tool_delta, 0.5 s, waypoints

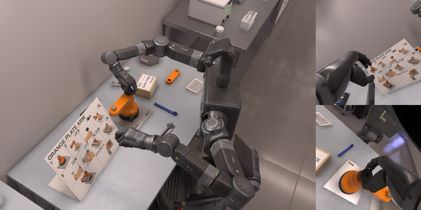R -84 1222 1258, 1 100 0, 90 0 -43, 40, tips 15 18 124, 24 74 125, 6 74 125, -10 42 56, -22 41 51. L -70 1051 776, -49 85 21, 78 53 -33, 30, tips 15 -24 124, 24 -69 126, 6 -69 125, -10 -40 66, -22 -40 59. Base. Camera 1423, 5 73 69, 100 -7 0

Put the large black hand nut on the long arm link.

R501500509500500500486t502523495i499488497m500488496r500500500l501499501 L500500500500500500500t500500501i501500500m500500500r500500500l500500500 B500500500
